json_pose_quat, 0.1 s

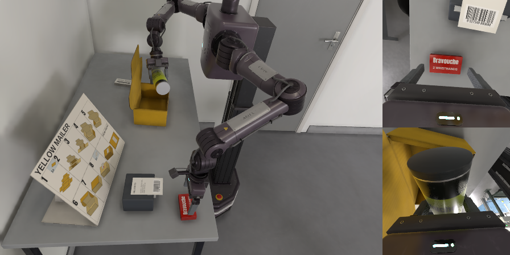R 340 -64 168, -14 48 -87, -98 -21 4, 71. L 220 590 70, 12 1 -99, 6 -100 0, 110. Base. Camera 340 1112 855, -13 -75 -64, -99 8 11
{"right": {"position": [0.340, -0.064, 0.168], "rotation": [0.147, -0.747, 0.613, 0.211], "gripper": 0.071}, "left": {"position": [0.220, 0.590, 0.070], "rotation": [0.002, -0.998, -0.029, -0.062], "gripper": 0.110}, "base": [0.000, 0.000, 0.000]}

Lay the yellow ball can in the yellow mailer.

{"right": {"position": [0.365, -0.030, 0.157], "rotation": [0.174, -0.678, 0.704, 0.120], "gripper": 0.061}, "left": {"position": [0.219, 0.590, 0.070]}}
